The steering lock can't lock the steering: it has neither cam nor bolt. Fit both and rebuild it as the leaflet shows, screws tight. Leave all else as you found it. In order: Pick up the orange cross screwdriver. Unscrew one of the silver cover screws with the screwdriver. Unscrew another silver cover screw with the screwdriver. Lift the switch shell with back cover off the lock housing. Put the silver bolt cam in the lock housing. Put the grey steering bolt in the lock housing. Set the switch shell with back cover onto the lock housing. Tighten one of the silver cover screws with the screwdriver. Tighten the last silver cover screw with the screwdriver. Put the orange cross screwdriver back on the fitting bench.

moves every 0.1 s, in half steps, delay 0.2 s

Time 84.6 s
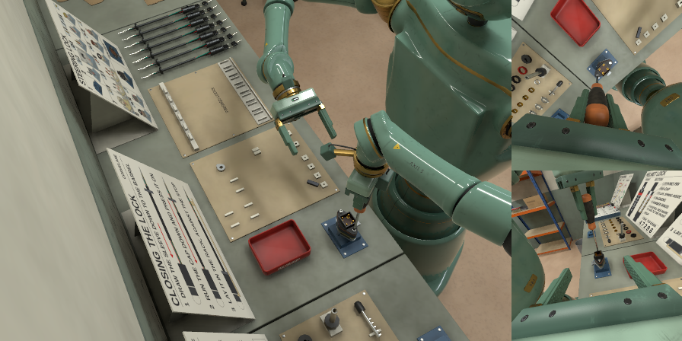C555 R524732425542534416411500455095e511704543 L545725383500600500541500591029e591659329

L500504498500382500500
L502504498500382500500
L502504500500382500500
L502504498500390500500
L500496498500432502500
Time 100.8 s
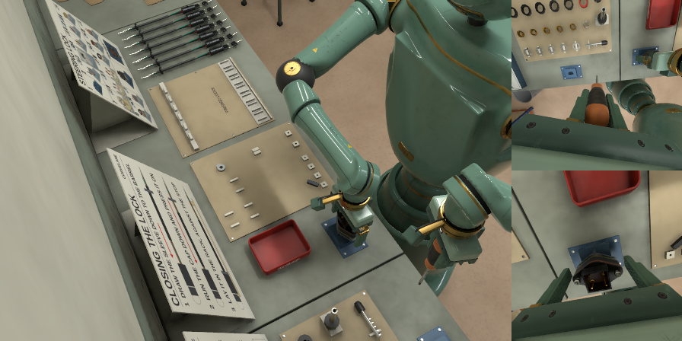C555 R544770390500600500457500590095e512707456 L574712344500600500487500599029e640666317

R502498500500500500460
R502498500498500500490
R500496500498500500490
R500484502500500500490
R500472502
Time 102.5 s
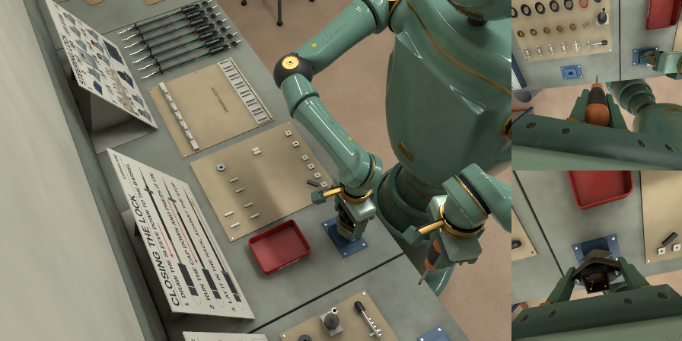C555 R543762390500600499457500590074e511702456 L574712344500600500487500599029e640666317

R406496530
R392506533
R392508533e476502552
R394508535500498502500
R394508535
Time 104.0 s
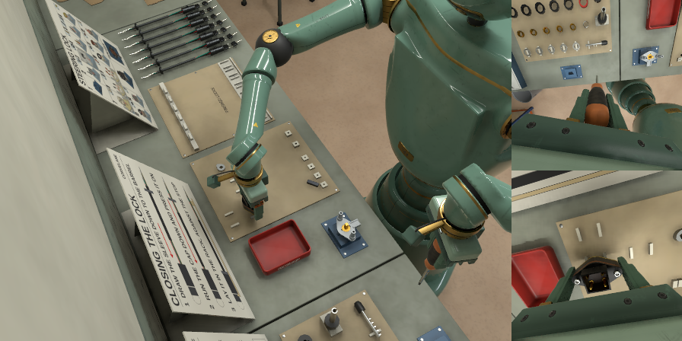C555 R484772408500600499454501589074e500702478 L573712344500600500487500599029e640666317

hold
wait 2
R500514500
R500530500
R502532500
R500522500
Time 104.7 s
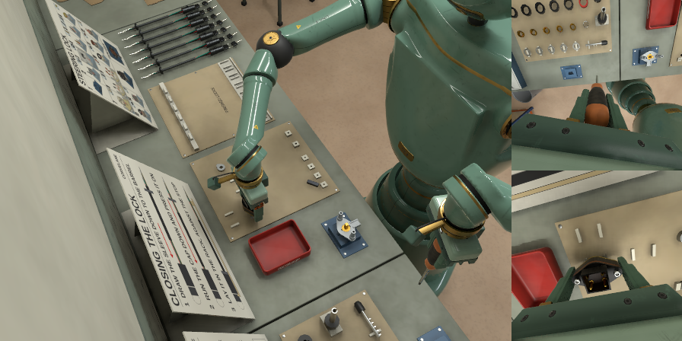C555 R484775408500600499454501589074e501703478 L574712344500600500487500599029e640666317

R500512502
R502504502
hold
hold
R502502502502500500514
R502502502500500500512
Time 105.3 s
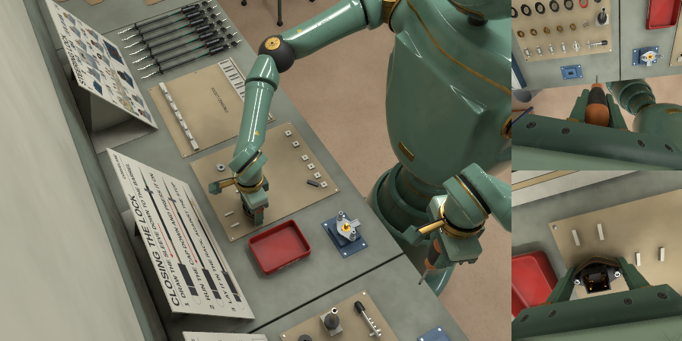C555 R484779407500600499455501589074e502706477 L574712344500600500487500599029e640666317

R500500500500500500500
R500498500
R500482500
R500452502
R493430515500494500500
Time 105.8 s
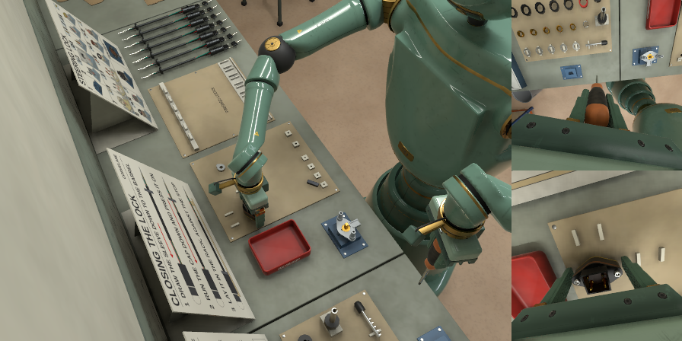C555 R484779408500600500454500589086e502706476 L574712344500600500487500599029e640666317

R479420536500486500500
R461436563500474500500
R445468593502462500500
R435492610502456498500
R431498614502454498500
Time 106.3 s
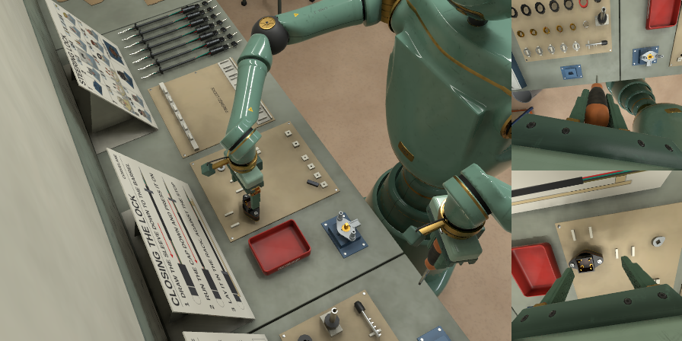C555 R480763415499600499445500584086e497696485 L574712344500600501487499599029e640666317

R442506599502462500500
R458518572502472500500
R475520542502482500500
R489510517
R498502504
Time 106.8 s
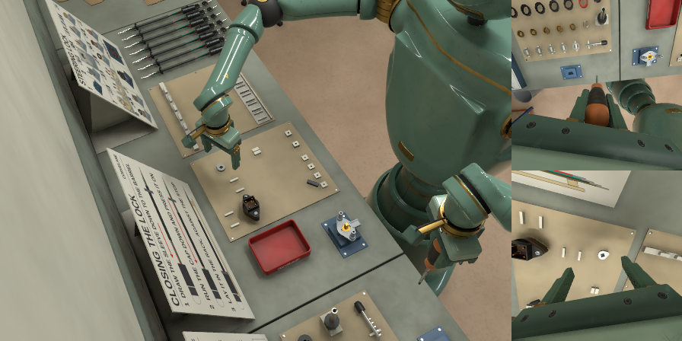C555 R464764441500600500419500559086e496693504 L574712344500600500487500599029e640666317

hold
hold
R500518500500500500460
R500538498500502500460
R500544498498502500460
R500538498498500502487
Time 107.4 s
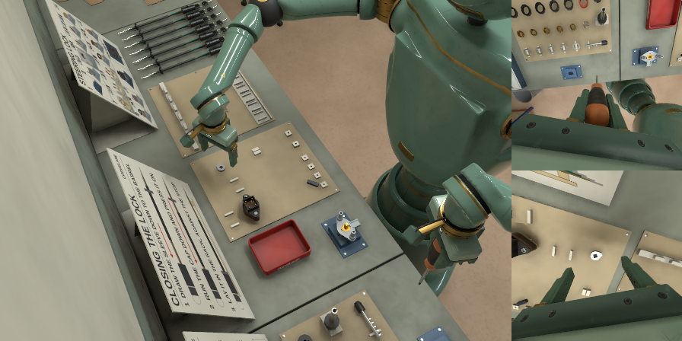C555 R462767443500600500417500556084e496694505 L574712344500600500487500599029e640666317

R500534500
R500530500500500500500
R500516500
hold
hold
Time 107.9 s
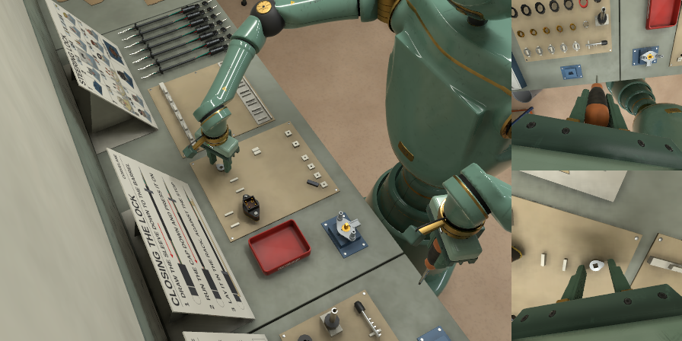C555 R462777442500600500417500556040e497700503 L574712344500600500487500599029e640666317

hold
hold
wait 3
R502498500500500500460
hold
hold
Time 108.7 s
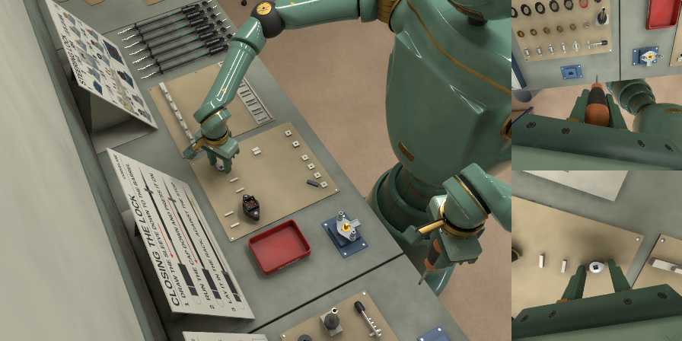C555 R462778442500600500417500556040e497700503 L574712344500600500487500599029e640666317

hold
R500484502
R500458500
R508434495500498500500
R519420488500494500500
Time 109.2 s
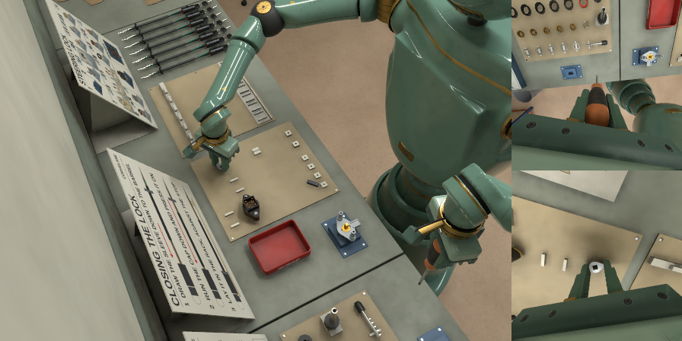C555 R462776442500600500417500556025e497700503 L573712344500600500487500599029e640666317

R540428475500486500500
R567448456502474498500
R588470443502466498500
R597486436500464500500
R601496436500462500500
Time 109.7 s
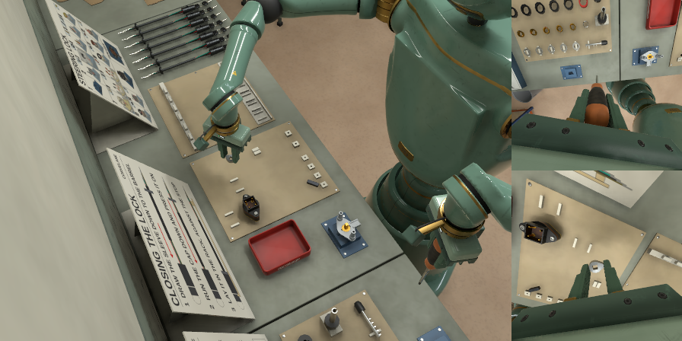C555 R473759435500600500410499544025e496690504 L574712344500600500487500599029e640666317

R603500435500462498500e502508448
R603500433500462498500e505510439
R603500433500462498500
R603498433500460500500
R601498434500460500500
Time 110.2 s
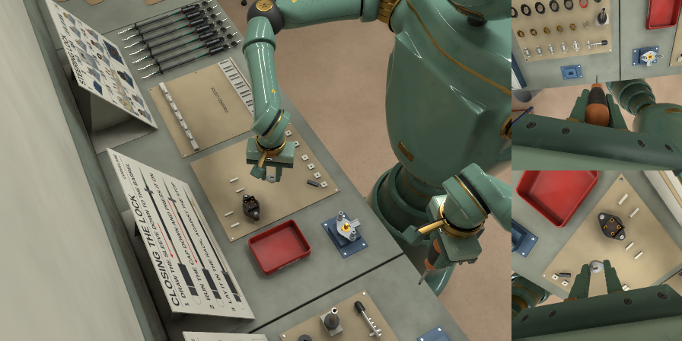C555 R500758418499600500400499510025e496690491 L573712344500600500487500599029e640666317

R601498434500462498500
R601498434500462498500
R601498436498462500500
R601498436498462500500
R584510447500470500500
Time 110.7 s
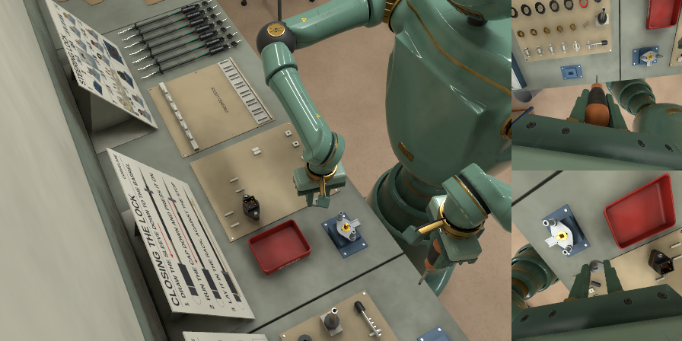C555 R528758400500600501404500473025e502690469 L573712344500600500487500599029e640666317

R553528466500480500500
R525530484498490498500
R508516495
hold
hold
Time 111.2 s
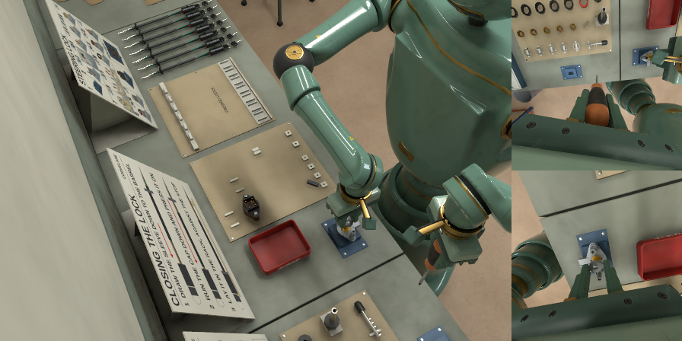C555 R544763390500600501411500455025e511692453 L574712344500600500487500599029e640666317

hold
R496504502500504500500
R494508504500506500500
R496510504
R498510502
hold
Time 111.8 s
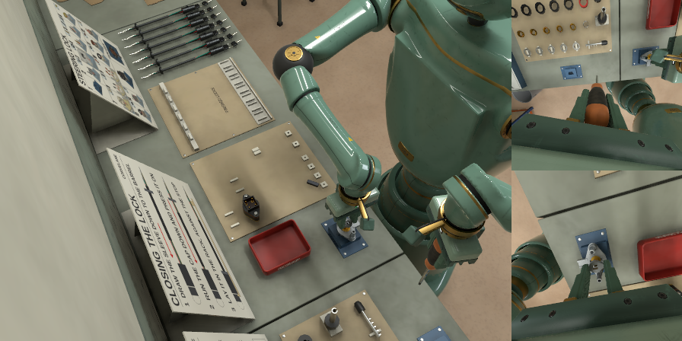C555 R543764390500600500410500457025e511694454 L574712344500600500487500599029e640666317

hold
hold
R500506500
R500516500
R502520502
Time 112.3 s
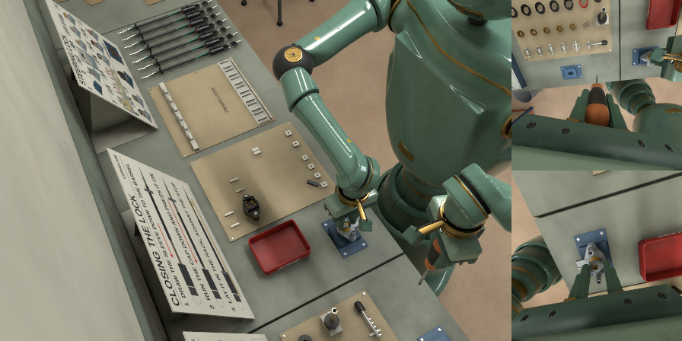C555 R543765390500600500410500457025e511695454 L574712344500600500487500599029e640666317

R502516502
R500508500
hold
hold
hold
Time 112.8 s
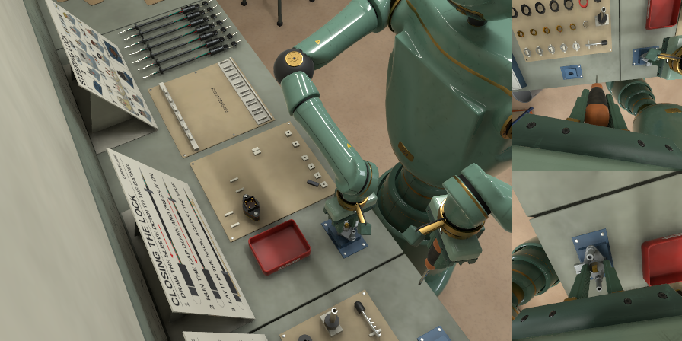C555 R543769390500600500410500457025e511697454 L574712344500600500487500599029e640666317

R500500502500500500515
R500500502500500500512
hold
hold
R502484500
R500460500
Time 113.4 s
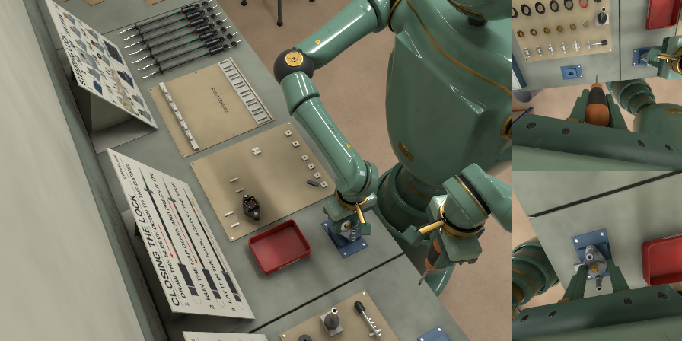C555 R543769390500600500410500457037e511697454 L574712344500600500487500599029e640666317

R493444515500494500500e485470513
R483440538500482500500
R471454563500470500500
R459482586500458500500
R454502598502452500500
